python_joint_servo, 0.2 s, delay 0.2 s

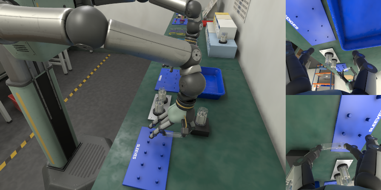R joints 94 8 -130 47 -68 37 -64, 647 -176 50, -16 4 -99, -95 -26 15, 58, tips 0 -40 145, 23 87 141, 0 36 147, -23 88 140. L joints 96 25 -115 54 -71 39 -80, 643 202 106, -15 -34 -93, 92 -39 0, 105, tips 0 62 145, 23 -102 129, 0 -61 147, -23 -102 129. Torso joints 727. Base. Camera 664 -664 568, -21 79 -58, 97 24 -3
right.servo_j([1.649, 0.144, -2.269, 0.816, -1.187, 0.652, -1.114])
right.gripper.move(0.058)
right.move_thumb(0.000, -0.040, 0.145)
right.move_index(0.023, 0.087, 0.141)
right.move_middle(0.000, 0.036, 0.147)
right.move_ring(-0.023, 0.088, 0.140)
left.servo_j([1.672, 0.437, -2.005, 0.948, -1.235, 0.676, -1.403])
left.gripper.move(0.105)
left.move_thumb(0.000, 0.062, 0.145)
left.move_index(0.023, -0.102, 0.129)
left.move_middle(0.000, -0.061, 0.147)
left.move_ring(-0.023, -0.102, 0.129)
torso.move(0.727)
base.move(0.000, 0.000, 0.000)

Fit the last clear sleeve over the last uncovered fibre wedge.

right.servo_j([1.644, 0.192, -2.161, 0.878, -1.260, 0.532, -0.841])
right.gripper.move(0.043)
right.move_thumb(0.000, -0.036, 0.145)
right.move_middle(0.000, 0.030, 0.146)
left.gripper.move(0.106)
left.move_thumb(0.000, 0.063, 0.145)
